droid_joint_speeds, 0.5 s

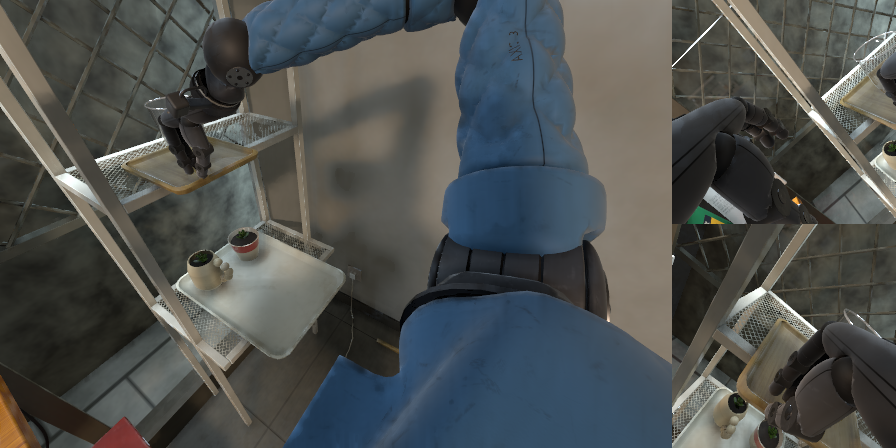R joints -16 132 24 115 87 -37 57, 539 -306 1182, 17 2 -99, 98 6 17, 8, tips 17 29 123, 24 53 125, 6 54 124, -13 54 120. L joints 128 4 -76 92 72 -95 78, 457 -89 1327, 26 -4 -97, -95 16 -26, 86, tips 17 4 124, 28 -97 125, 6 -100 125, -17 -98 121. Torso joints 380. Camera 97 -74 1396, 42 -66 -62, -85 -53 0

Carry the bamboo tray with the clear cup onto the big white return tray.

[0.19, -0.20, -0.13, -0.18, 0.44, -0.26, 0.00, 0.70, -0.002, -0.015, 0.000, 0.003, 0.029, -0.002, 0.000, 0.026, 0.000, -0.002, 0.025, 0.001, -0.15, 0.06, -0.26, 0.35, -0.64, 0.40, 0.15, 0.22, 0.000, -0.011, 0.000, -0.001, 0.010, 0.000, 0.000, 0.011, 0.000, 0.001, 0.012, 0.000, 0.000]
